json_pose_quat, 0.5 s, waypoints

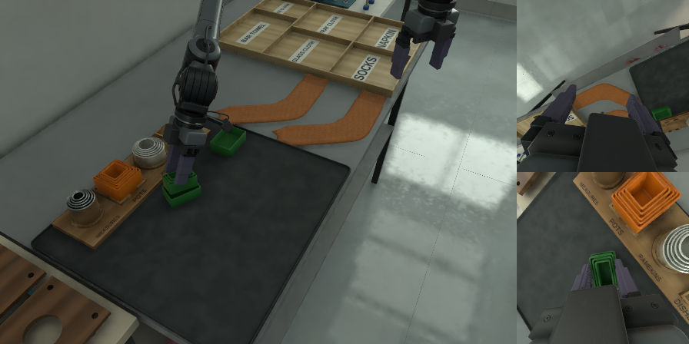R 309 -576 76, 19 -40 -90, -98 -17 -14, 44. L 390 -38 271, 0 0 -100, 0 -100 0, 94. Base. Camera 992 -665 744, -65 28 -71, 39 92 0
{"right": {"position": [0.309, -0.576, 0.076], "rotation": [0.089, 0.734, -0.640, 0.210], "gripper": 0.044}, "left": {"position": [0.390, -0.038, 0.271], "rotation": [0.000, -1.000, 0.000, 0.000], "gripper": 0.094}, "base": [0.000, 0.000, 0.000]}

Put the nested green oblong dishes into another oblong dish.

{"right": {"position": [0.312, -0.576, 0.068], "rotation": [0.105, 0.746, -0.638, 0.159], "gripper": 0.036}}
